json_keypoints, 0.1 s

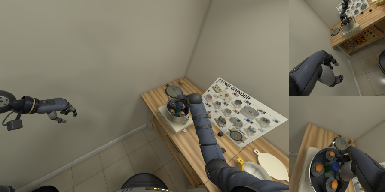R 584 -240 163, 0 0 -100, 100 2 0, 19, tips 5 23 125, 26 70 126, 7 44 72, -10 41 64, -21 41 58. L 389 361 332, 0 -1 -100, -64 76 -1, 19, tips 15 -23 124, 15 -71 125, 6 -43 74, -10 -41 66, -21 -39 60. Base. Head 0 49. Camera 128 0 788, 66 0 -75, 0 -100 0
{"right": {"points": [584.2, -240.4, 283.2, 564.6, -240.5, 163.3, 603.5, -239.8, 163.2], "thumb": [4.8, 22.9, 124.7], "index": [25.5, 69.9, 125.8], "middle": [6.7, 43.9, 71.9], "ring": [-10.0, 41.1, 64.2], "little": [-21.0, 40.7, 57.8]}, "left": {"points": [389.8, 361.7, 451.7, 377.0, 375.3, 331.6, 401.9, 345.8, 331.8], "thumb": [15.3, -23.5, 124.3], "index": [15.3, -70.7, 125.4], "middle": [6.2, -43.4, 74.4], "ring": [-9.8, -40.6, 66.1], "little": [-20.9, -38.8, 59.7]}, "base": [0.0, 0.0, 0.000], "head": [0.001, 0.850]}

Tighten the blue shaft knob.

{"right": {"points": [584.3, -240.6, 283.2, 570.8, -240.6, 163.2, 597.4, -240.2, 163.2], "thumb": [-2.6, 32.5, 124.7], "index": [32.4, 61.1, 125.3], "middle": [6.7, 43.9, 71.1], "ring": [-10.0, 41.1, 63.9], "little": [-21.2, 40.8, 57.4]}, "left": {"points": [389.8, 361.5, 451.8, 377.1, 375.0, 331.7, 401.8, 345.6, 331.9], "thumb": [15.3, -23.2, 124.4], "index": [15.1, -70.3, 125.4], "middle": [6.2, -43.6, 74.2], "ring": [-9.8, -40.7, 66.1], "little": [-20.7, -38.7, 59.7]}, "head": [-0.001, 0.848]}
